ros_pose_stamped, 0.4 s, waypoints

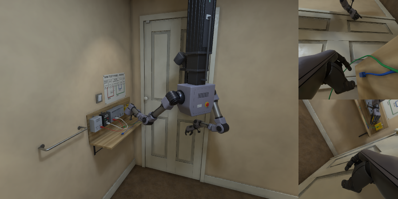R 300 -230 677, 39 -19 -90, 63 77 11, 15, tips 14 25 124, 22 67 126, 5 43 74, -11 40 66, -27 38 59. L 659 256 879, 70 -35 -62, 32 93 -16, 17, tips 14 -24 124, 22 -69 126, 5 -43 74, -11 -40 66, -27 -38 59. Base. Camera -990 1017 1532, 85 -47 -24, -49 -87 0
right_pose: {position: {x: 0.3002, y: -0.2301, z: 0.6773}, orientation: {x: 0.338, y: 0.915, z: -0.022, w: 0.219}}
right_gripper: {position: 0.0155}
right_thumb: {thumb_x: 0.0144, thumb_y: 0.0250, thumb_z: 0.1244}
right_index: {index_x: 0.0223, index_y: 0.0674, index_z: 0.1260}
right_middle: {middle_x: 0.0050, middle_y: 0.0434, middle_z: 0.0738}
right_ring: {ring_x: -0.0113, ring_y: 0.0399, ring_z: 0.0662}
right_little: {little_x: -0.0271, little_y: 0.0381, little_z: 0.0593}
left_pose: {position: {x: 0.6586, y: 0.2563, z: 0.8789}, orientation: {x: 0.112, y: 0.893, z: -0.143, w: 0.412}}
left_gripper: {position: 0.0171}
left_thumb: {thumb_x: 0.0144, thumb_y: -0.0239, thumb_z: 0.1241}
left_index: {index_x: 0.0224, index_y: -0.0686, index_z: 0.1256}
left_middle: {middle_x: 0.0050, middle_y: -0.0434, middle_z: 0.0738}
left_ring: {ring_x: -0.0113, ring_y: -0.0402, ring_z: 0.0661}
left_little: {little_x: -0.0270, little_y: -0.0376, little_z: 0.0593}
base: {forward: 0.0000, left: 0.0000, turn_left: 0.000}

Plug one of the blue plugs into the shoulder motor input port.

right_pose: {position: {x: 0.3002, y: -0.2300, z: 0.6773}, orientation: {x: 0.338, y: 0.915, z: -0.022, w: 0.218}}
right_gripper: {position: 0.0153}
right_thumb: {thumb_x: 0.0142, thumb_y: 0.0247, thumb_z: 0.1240}
right_index: {index_x: 0.0227, index_y: 0.0680, index_z: 0.1255}
right_middle: {middle_x: 0.0050, middle_y: 0.0434, middle_z: 0.0739}
right_ring: {ring_x: -0.0113, ring_y: 0.0399, ring_z: 0.0659}
right_little: {little_x: -0.0274, little_y: 0.0379, little_z: 0.0588}
left_pose: {position: {x: 0.6664, y: 0.2445, z: 0.8685}, orientation: {x: 0.170, y: 0.886, z: -0.169, w: 0.398}}
left_gripper: {position: 0.0170}
left_thumb: {thumb_x: 0.0145, thumb_y: -0.0239, thumb_z: 0.1241}
left_index: {index_x: 0.0219, index_y: -0.0681, index_z: 0.1257}
left_middle: {middle_x: 0.0050, middle_y: -0.0432, middle_z: 0.0732}
left_ring: {ring_x: -0.0115, ring_y: -0.0402, ring_z: 0.0654}
left_little: {little_x: -0.0272, little_y: -0.0378, little_z: 0.0590}
